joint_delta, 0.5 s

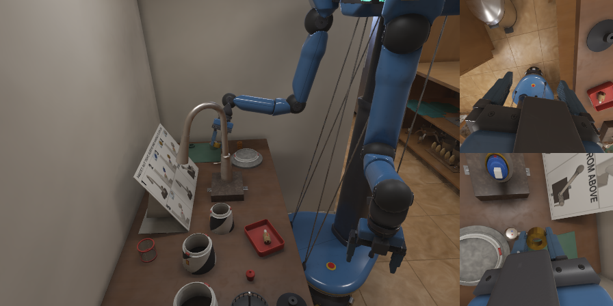R joints 21 4 96 25 -82 -98, 534 -285 123, 43 29 -86, 90 -26 36, 39. L joints 50 7 102 0 -110 1, 331 520 146, 0 0 -100, 78 -62 0, 94. Torso joints 727. Base. Camera 803 867 780, -24 -82 -51, -95 30 -4

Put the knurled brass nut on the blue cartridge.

R511500507584464288490 B500500500
